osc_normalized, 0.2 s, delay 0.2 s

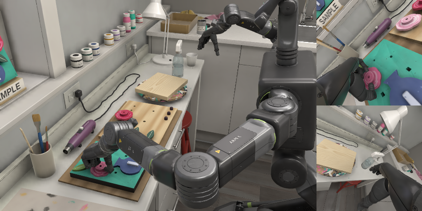R 390 -446 985, 0 1 -100, 88 -48 0, 96, tips 15 -12 123, 21 106 124, 4 106 125, -13 107 122, -28 104 102. L 582 338 795, -1 1 -100, -99 15 1, 21, tips 17 -21 107, 18 -70 108, 7 -45 63, -11 -43 56, -22 -42 51. Base. Camera 129 1005 1500, 30 -81 -50, -94 -34 1

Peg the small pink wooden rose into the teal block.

[0.000, 0.000, 0.000, 0.000, 0.000, 0.000, -1.00, 0.000, 0.000, 0.000, 0.000, 0.000, 0.000, 0.000, 0.000, 0.000, 0.000, 0.000, 0.000, 0.000, 0.000, 0.000, -0.003, -0.003, 0.078, 0.000, 0.000, 0.000, 0.35, 0.000, 0.000, 0.000, -0.006, 0.000, 0.001, 0.000, 0.004, 0.025, 0.004, 0.010, 0.017, 0.005, 0.007, 0.018, 0.000, 0.000, 0.000]
